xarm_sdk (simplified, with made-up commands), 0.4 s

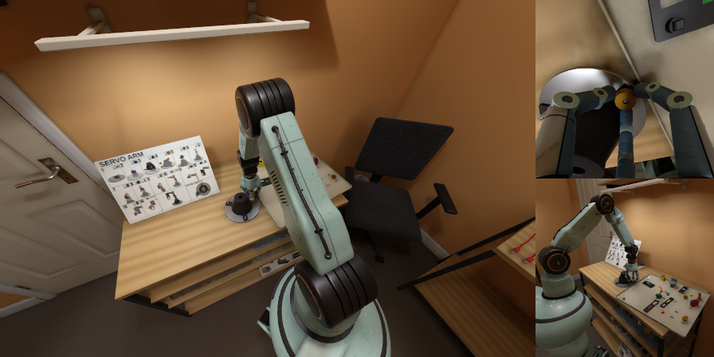R 440 -196 833, 0 -1 -100, -96 -27 0, 27, tips 0 -21 145, 20 10 147, -16 12 145. Base. Head -48 48. Camera 23 151 1553, 45 -50 -74, -74 -67 0
arm.set_servo_cartesian([440.3, -195.8, 832.8, -179.8, -0.4, -74.5])
arm.set_gripper_position(159)
arm.move_thumb(0.0, -21.1, 145.3)
arm.move_index(20.4, 9.7, 146.5)
arm.move_middle(-16.2, 12.1, 145.4)
base.move(0.0, 0.0, 0.0)
head.move(-48.1, 48.1)

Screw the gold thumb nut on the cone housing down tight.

arm.set_servo_cartesian([440.6, -197.7, 834.9, -179.9, -0.4, -58.9])
arm.set_gripper_position(174)
arm.move_thumb(0.0, -21.2, 145.3)
arm.move_index(21.4, 10.7, 146.5)
arm.move_middle(-18.7, 13.0, 145.5)
